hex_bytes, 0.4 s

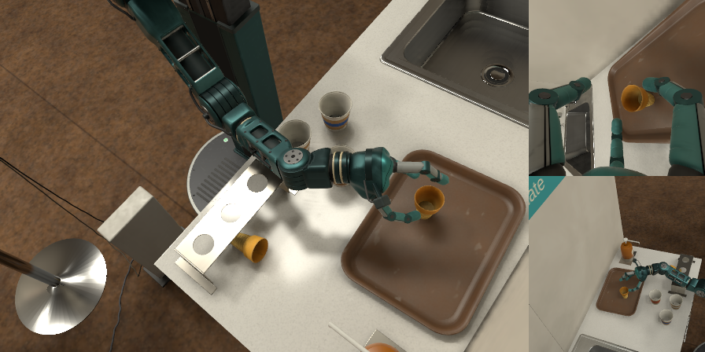R 175 777 377, 85 52 -12, -51 86 9, 84, tips 0 -50 153, 44 25 152, -43 25 152. Camera 1830, -14 86 48, 99 17 0

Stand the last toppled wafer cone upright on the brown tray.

9949DE6455058CA8B36D2800800800800800800800800800
